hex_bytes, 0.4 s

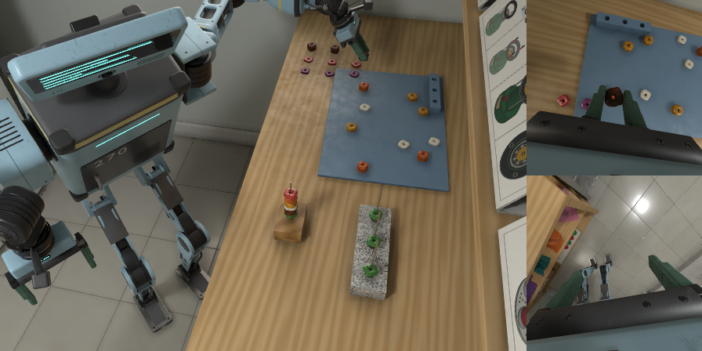R -421 813 453, 0 100 0, -78 0 -62, 110. L 277 914 1282, 55 82 -15, -27 1 -96, 29. Base. Camera 1055, -3 76 65, 100 4 0

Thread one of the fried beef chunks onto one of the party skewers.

8008008008008008000008EEC827B07CB7FD845CAA800800800
